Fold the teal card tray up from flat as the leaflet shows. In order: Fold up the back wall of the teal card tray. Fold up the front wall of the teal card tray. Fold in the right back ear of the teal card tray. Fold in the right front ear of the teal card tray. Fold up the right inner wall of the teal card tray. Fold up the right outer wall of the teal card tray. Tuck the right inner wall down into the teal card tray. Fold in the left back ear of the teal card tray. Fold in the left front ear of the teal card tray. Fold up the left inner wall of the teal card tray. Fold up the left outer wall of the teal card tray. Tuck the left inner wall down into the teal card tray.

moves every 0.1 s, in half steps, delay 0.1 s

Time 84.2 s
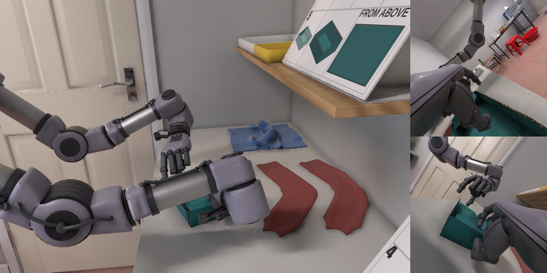C521 R494616426487587548476450583012t515527608i523565610m505544574r489540566l473537560e431579370 L469609446510588454518544588043t515493620i524413624m505456574r489460566l473463560e395584468

L500532500t500499500i500502499
L500534500t501493498i500504501m500500499r500500499l500500499
L500534500t500500499i500501498m500501500r500501500l500499500
L503530501t500498500i500502500r500500499
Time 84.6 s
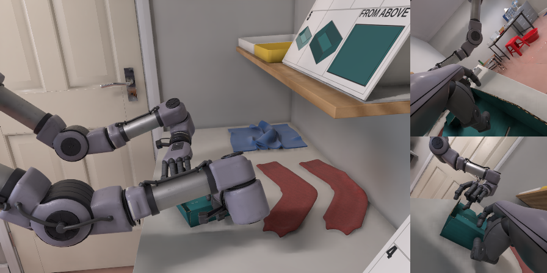C521 R494616426487587548476450583012t515527608i523565610m505544574r489540566l473537560e431579370 L469616446510588453518545587037t516489619i524417622m505456574r489460566l473462559e395584469

L502524503t500494500i500506500m500500498r500500498l500500498
L502516503t500502499i500499498m500499500r500499500l500501500
L498516501r500500501
R499500503504502502500t501501500 L498516497t500508500
